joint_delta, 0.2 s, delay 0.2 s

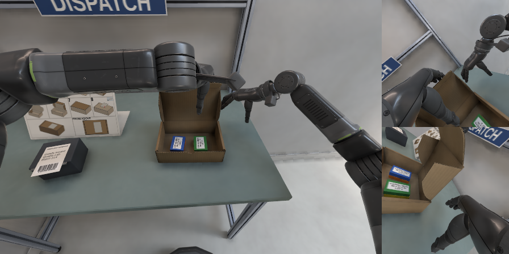R joints 67 47 -49 83 89 -66 -26, 587 -225 100, 11 14 -98, 61 77 18, 96, tips 15 -12 123, 21 105 124, 4 107 125, -12 107 122, -28 105 102. L joints 111 18 -90 106 53 -70 76, 505 -79 244, 34 -14 -93, -86 36 -36, 96, tips 15 13 123, 21 -106 124, 4 -106 125, -13 -107 122, -28 -104 102. Torso joints 278. Base. Head -4 40. Camera 103 -8 492, 72 -5 -69, -7 -100 0

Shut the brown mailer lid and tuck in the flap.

R468467472563431546583500t500500500i500500500m500501500r500501500l500499500 L470479469526556469519500t500500500i500500499m500500500r500500500l500500500 B500500500
